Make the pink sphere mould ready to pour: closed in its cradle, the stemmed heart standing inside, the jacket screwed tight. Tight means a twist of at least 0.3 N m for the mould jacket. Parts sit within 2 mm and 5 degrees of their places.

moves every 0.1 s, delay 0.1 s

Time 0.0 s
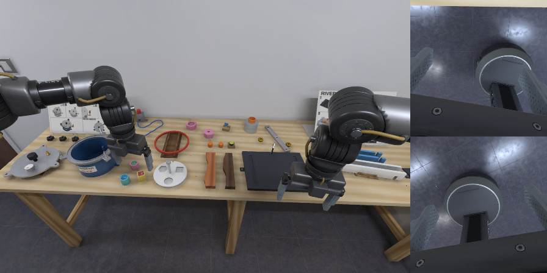C539 R567619327500600500597500475110e616540295 L438623365500600500597500475110e390543332 E515539

hold
E490500
E466499
E432497
E399496
E376495
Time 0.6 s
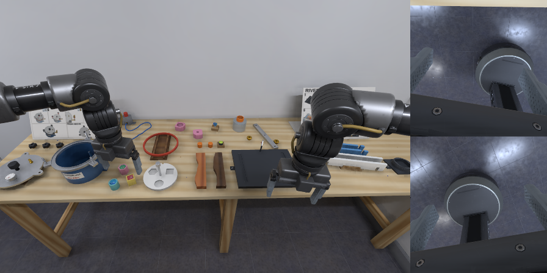C538 R556619334500600500599500485110e609540307 L425623358500600500599500485110e380543320 E509539

E370495
E381495
E408496
hold
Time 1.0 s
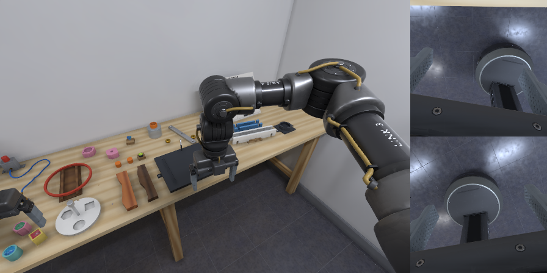C537 R498620348500600500594500535110e557540350 L372623305500600500594500535110e351543250 E480538

hold
hold
hold
hold
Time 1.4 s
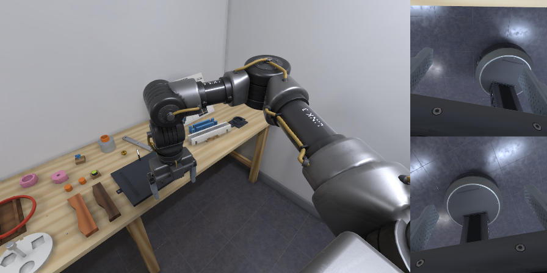C537 R476620346500600500585500552110e533540359 L360624279500600500585500552110e349544221 E469537

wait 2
E504505
E523524
E554555
E586586
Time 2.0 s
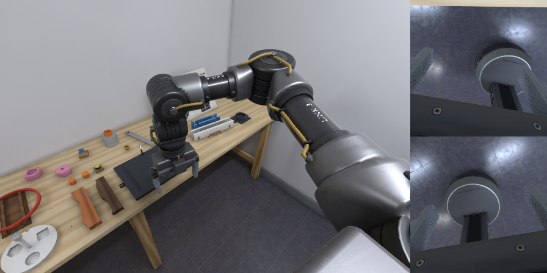C539 R480619347500600500587500549110e538539358 L362623285500600500587500549110e349543228 E471540

E604604
E601601
E577577
hold
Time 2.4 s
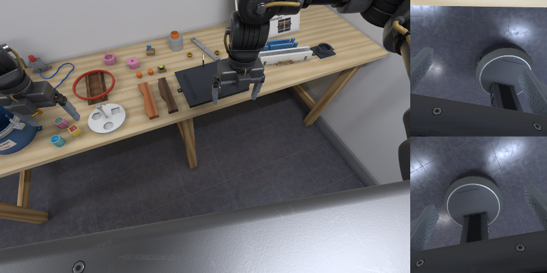C562 R527612351500600500599500511110e585532339 L394616340500600500599500511110e360536292 E494562

hold
hold
hold
hold
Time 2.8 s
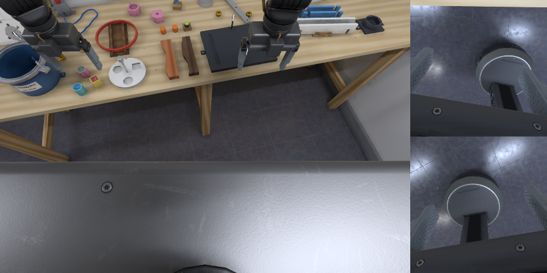C568 R539611350500600500600500501110e595531332 L406614353500600500600500500110e367534309 E500569

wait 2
E507499
E526493
E556484
E590473
E620464
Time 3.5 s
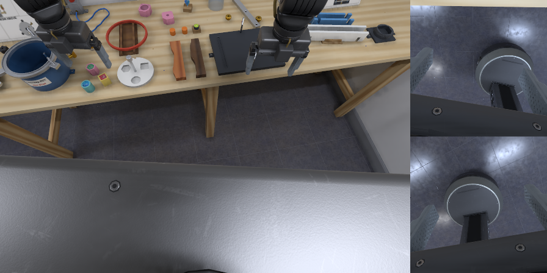C567 R548611346500600500600500493110e603531323 L415614360500600500600500492110e373535319 E505567

E644457
E657453
E661452
E654455
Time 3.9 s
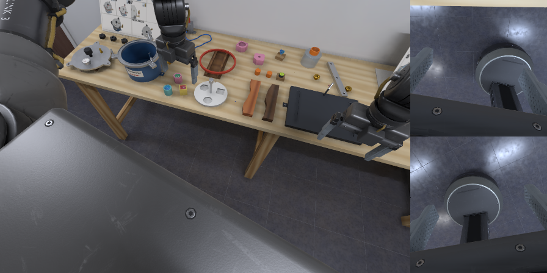C558 R597613302500600500582500443110e632534255 L489617382500600500582500443110e432537369 E535558

E635460
E607468
E573478
hold
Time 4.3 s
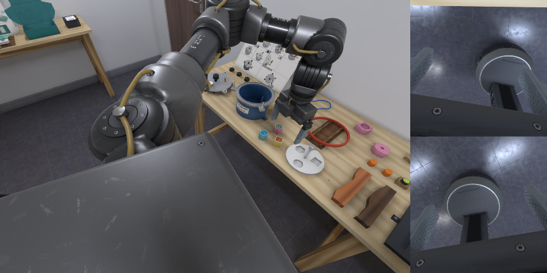C548 R618616233500600500536500407110e621537174 L574620360500600500535500406110e519540380 E569548

hold
hold
hold
hold
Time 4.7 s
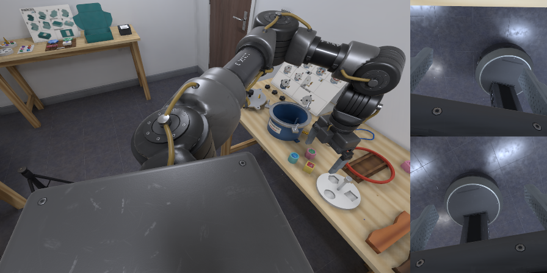C545 R617617216500600500522500403110e612537158 L591621348500600500522500403110e539541376 E577546

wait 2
B502500500
B510500500
B521500500
B532500500
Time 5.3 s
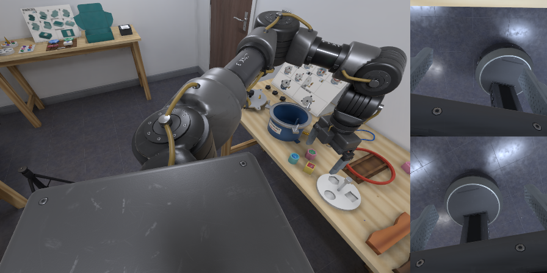C545 R617617216500600500522500403110e613537158 L591620347500600500522500402110e541541376 E577546

B542500500
B552500500
B560500500
B564500500
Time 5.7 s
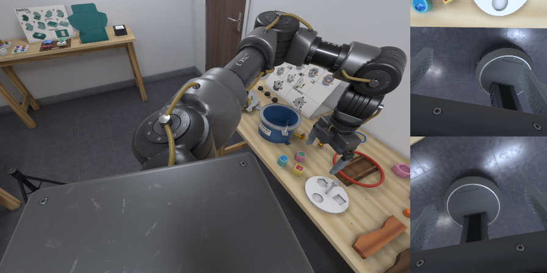C545 R617617216500600500522500403110e612537158 L591620347500600500522500402110e540541376 E577546

B568500500
B569500499
B571500499
B567500500
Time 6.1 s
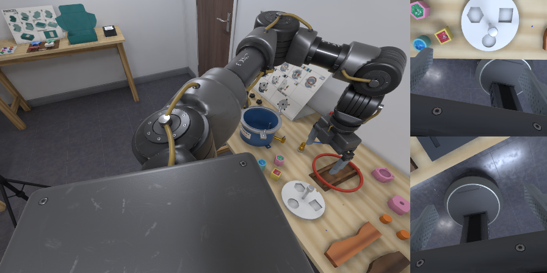C545 R617617216500600500522500403110e612537158 L591620347500600500522500402110e540541376 E577546

B562500500
B557500500
B549500500
B539500500
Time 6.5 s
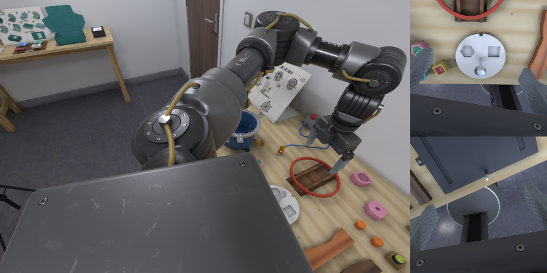C545 R617617216499600500522500403110e611537157 L591621347500600500522500402110e539541375 E577546

B529500500
B518500500
B507500499
B501500495
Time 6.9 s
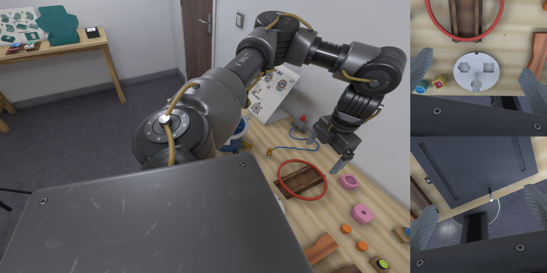C545 R617617216499600500522500403110e611537157 L591621347500600500522500402110e539541375 E577546

B499500487
B499500478
L502500499 B500500469
R502501498 L503500498 B500500461
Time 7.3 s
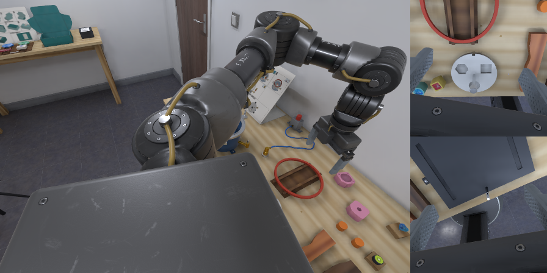C545 R617617216500600500522500403110e612537157 L591620347500600500522500402110e541541375 E577546

B500500454
B500500447
B500500440
R500500499 L500500499 B500500433
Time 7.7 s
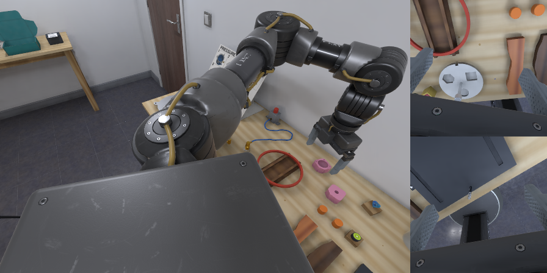C545 R617617216500600500522500403110e611537157 L591621347500600500522500402110e540541375 E577546

B500500428
R501501498 B500500424
B500500419
B500500416
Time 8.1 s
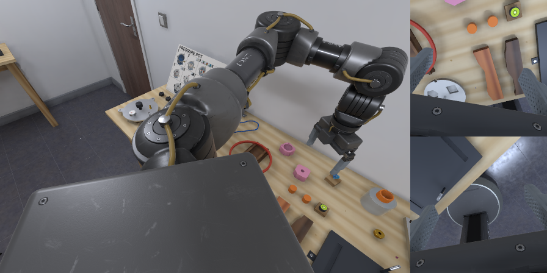C545 R617617216500600500522500403110e611537157 L591621347500600500522500402110e540541375 E577546

L499499499 B500500413
B500500412
B500500410
B500500410
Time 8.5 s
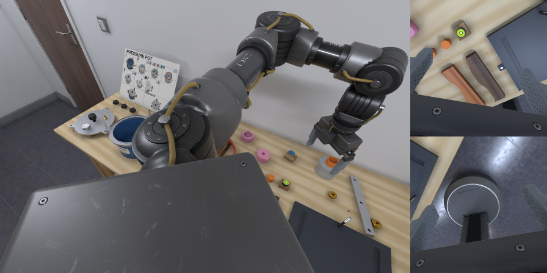C545 R617617215500600500522500403110e612537157 L592621347500600500522500402110e540541375 E577546

B500500411
R499499499 B500500415
B500500416
B500500421
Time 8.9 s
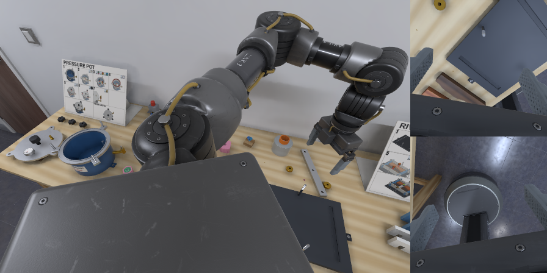C545 R617617215500600500522500403110e611537157 L592621347500600500522500402110e540541375 E577546

B500500423
B500500429
B500500435
R499500501 B500500442
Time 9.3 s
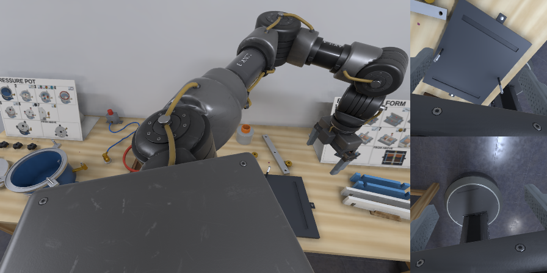C545 R617617215500600500522500403110e611537157 L592621347500600500522500402110e540541375 E577546

B500500447
L499500501 B500500456
B500500464
L499500501 B500500472
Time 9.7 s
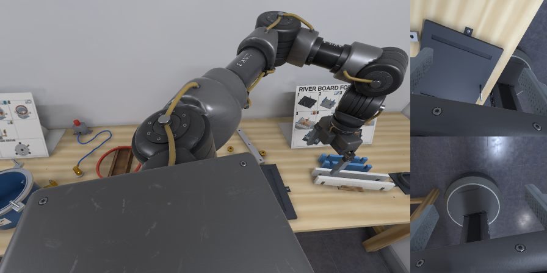C545 R617617216500600500522500403110e612537157 L592621347500600500522500402110e540541375 E577546

R500499501 B500500480
L498500501 B500500488
R500499502 L498500502
hold
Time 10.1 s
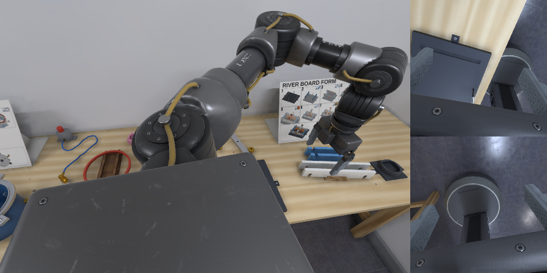C545 R617617216500600500522500403110e611537157 L591621347500600500522500402110e540541376 E577546

R499500501
hold
hold
L500499499
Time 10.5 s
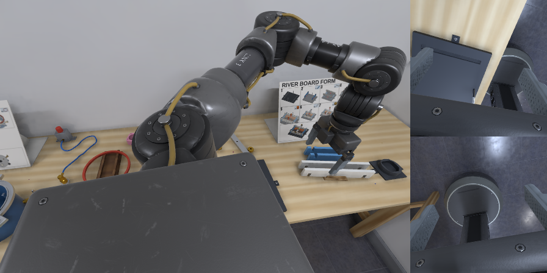C545 R617617216500600500522500403110e612537157 L591621347500600500522500402110e540541375 E577546

hold
hold
L500500500
hold
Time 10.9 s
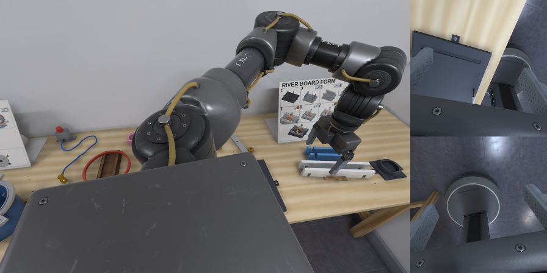C545 R617617216500600500522500403110e612537157 L591620347500600500522500402110e540541376 E577546

hold
R500499498501498499500 L495502507500498500500e494497503
R499499497502495499500e498493493 L490505516500495500500e487494507
R498499495503491498500e496488489 L483507528500491500500e478492512
R497498494503489497500e495484486 L478508535500489500500e473492514
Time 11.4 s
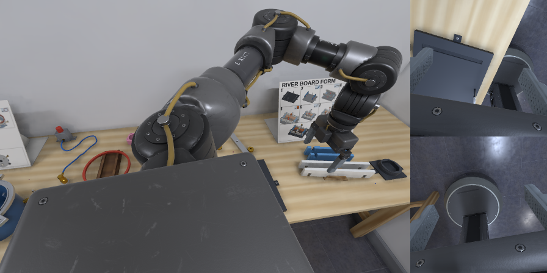C545 R617617215500600501525501403110e611537156 L589621350500600500525500403110e537540377 E577546

R496498492504488497500e494484483 L475510539500487500500e468497516
R497498491504487497500e493483482 L475511539500487500500
R498498491504487497500e493485481 L475511536500487500500
R498498490504487497500e493490480 L474511535500487500500
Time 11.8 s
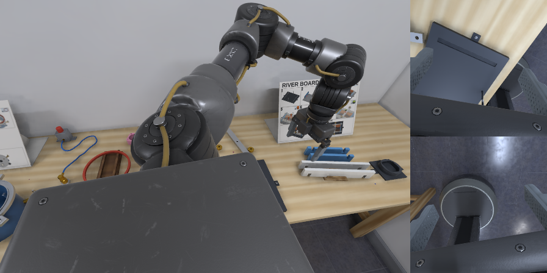C545 R616617213504600506539504408110e610531150 L581625363500600500539500408110e527539382 E577546

R498497491505488497500 L472509533501487500500
R496498491504488498500 L470508531501487500500
R497497492504487498500 L469507529501487500500
R498497493504487497500 L469508528500487500500
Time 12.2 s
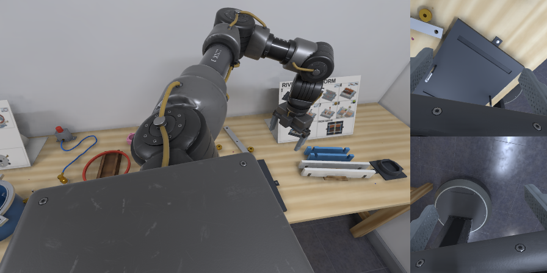C545 R615616209506599512554507416110e607528143 L571629376500600500555500416110e514542387 E577546

R498497493505487497500 L468508526500487500500
R498498492504488497500 L466507523500487500500
R498498491504488497500 L465506520500487500500
R498498491504488497500 L465504517500488500500
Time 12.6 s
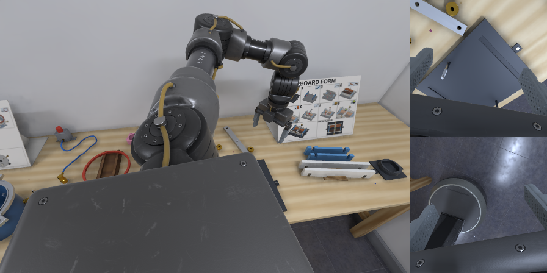C545 R614615206507598519568509427110e604530135 L558632386500600500568500427110e501546389 E577546

R497498491505487497500 L464504516500488500500
R497498492504487497500 L463504515501488500500
R496498492504487497500 L461504515501487500500
R496498492504488497500 L460503514500487500500
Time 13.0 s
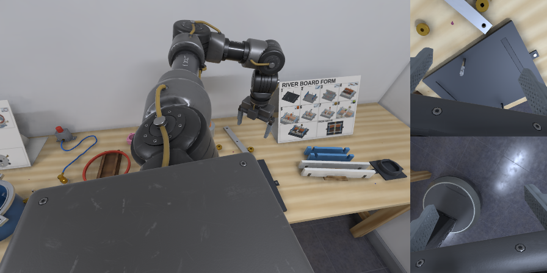C545 R613614203507596526580510440110e601532127 L545633393500600500579500439110e487549390 E577546

R496498492504488498500 L458502514500488500500
R497497492504488497500 L456502512500488500500
R497497492504487497500 L454502511500488500500e458506492
R497497492505487497500 L454502511500487500500
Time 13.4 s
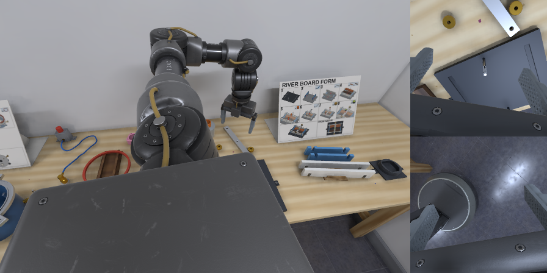C545 R612613200506595532589510455110e598534120 L529634398500600500588500453110e472553389 E577546

R497497493505487497500 L456501509500488501500e463497490
R497498492504488497500 L459502506500488501500e466492489
R497498492504488497500 L459500504500488501500e467486489
R498497492504487497500 L459499504500488500500e467483486
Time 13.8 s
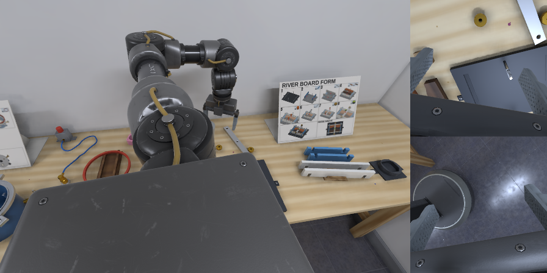C545 R611612197504592538595508471110e594536113 L512635401500600500595500467110e457553385 E577546

R497497492504487497500 L457499502500489500500e466483484
R497497491504487497500 L457500500500490500500e470479484
R496497492504488498500 L457500499500490500500e472476483
R496497492504488498500 L459498498500490500500e472477482
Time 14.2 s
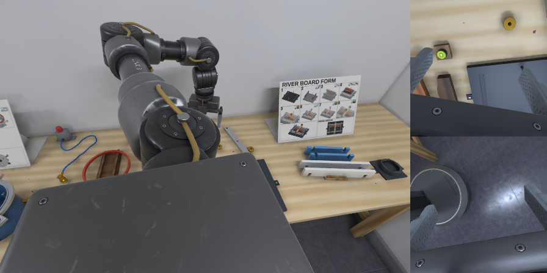C545 R610610194501590543599505488110e589537107 L496635402500600500598500482110e445546379 E577546

R495500492504488497500 L457501498500490500500e471486480
R496498491505487497500 L457501498500490500500e473491480
R496498492504490498500 L463501498500491500500
R498498494503492498500 L472500498500493500500
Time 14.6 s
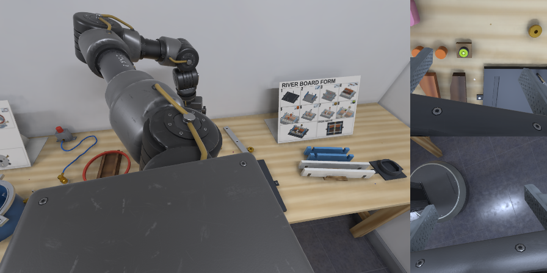C545 R608610191496588548600502504110e585539102 L480635402500600500600500495110e434540372 E577546

R499500497 L485500499
hold
hold
L501500500
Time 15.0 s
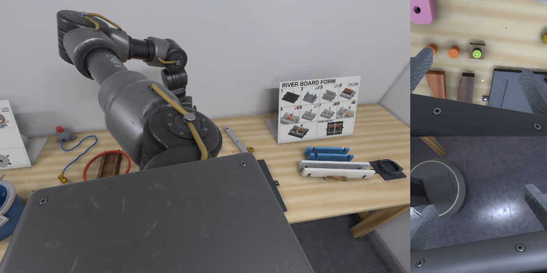C545 R607610190495586550599500511110e583540100 L473635401500600500600500501110e430539368 E577546

hold
L496501499500499500500
L489502500500496500500
L479504501500492500500
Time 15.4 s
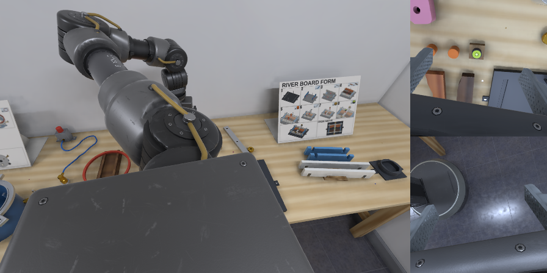C545 R607610190495587550599500511110e583540100 L473635401500600500600500501110e430539368 E577546

L470505502500488500500
L463506502500486500500
L461507502500486500500
L461508502501486500500e482505483
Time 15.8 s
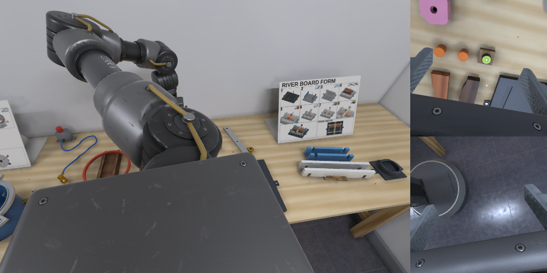C545 R607610190494587550599500511110e583540100 L462637402500600500599500515110e425538364 E577546

L461508501501485500500
L461508500500485500500
L461508500500485500500
L461507501500486501500
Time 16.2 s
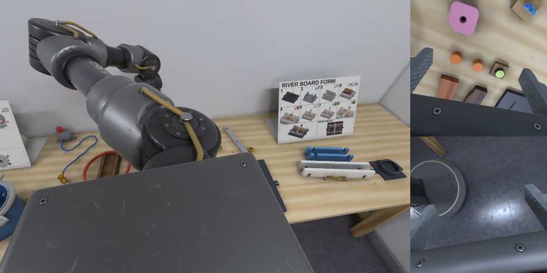C545 R607610190495587550599500511110e583540100 L448641402500600500594500534110e419540358 E577546

L462507503500486500500
L466505504500487500500
L473504503500490500500
L483502502500493501500
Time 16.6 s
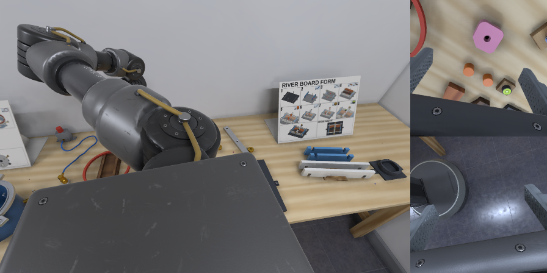C545 R607610190495587550599500511110e583540100 L433643403500600500586500550110e415542354 E577546

L491501500
hold
hold
hold
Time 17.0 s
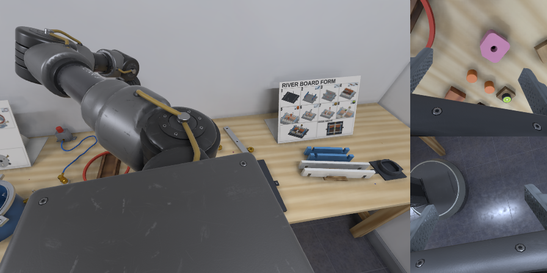C545 R607610190495587550599500511110e583540100 L429644403500600500583500556110e415542353 E577546

L500500501500504500500
L499500502500508500497
L497501503500514500500
L495501503500517500496
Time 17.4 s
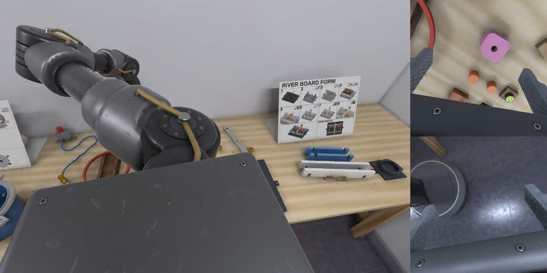C545 R607610190495587550599500511110e583540100 L429644404499600500586500550110e415542353 E577546

L495500504500520500500
L495500505500520500500
L495500506500520500500
L495501505500520500497
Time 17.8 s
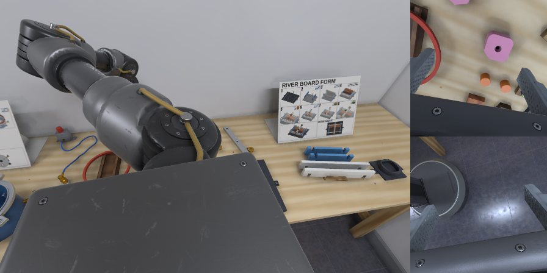C545 R607610190495587550599500511110e583540100 L427644406500600500596500526106e417540355 E577546

L494500505501520500500
L494500504500520500500
L494500505500520500500
L495501505500520500497
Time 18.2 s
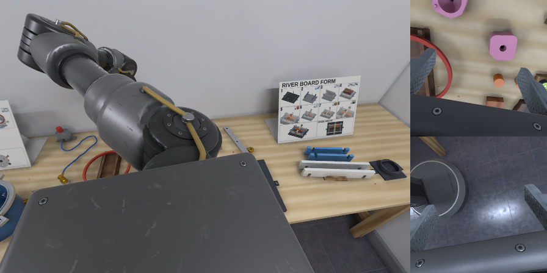C545 R607610190495587550599500511110e583540100 L425644407500600500600500500103e418538357 E577546

L496502505500520500500
L495502504500520500500
L495501504500520500500
L495500504500520500497
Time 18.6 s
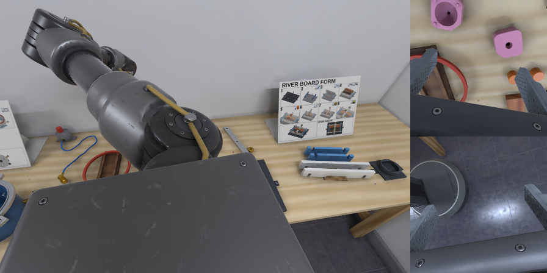C545 R607610190495587550599500511110e583540100 L423645409500600500597500474100e420537359 E577546

L495500504500520500500
L495500505501520500500
L495501504500520500500
L495501504500520500497
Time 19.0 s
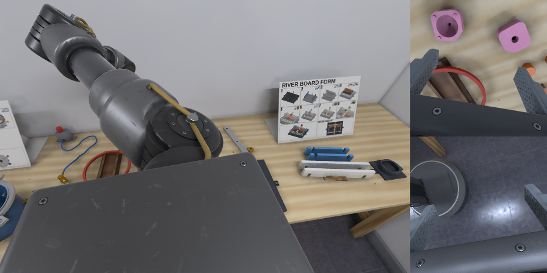C545 R607610190495587550599500511110e583540100 L421645411500600501586500449097e422536361 E577546

L495500505500520500500
L494500505500520500500
L495500505500520500500
L495500504500520500497
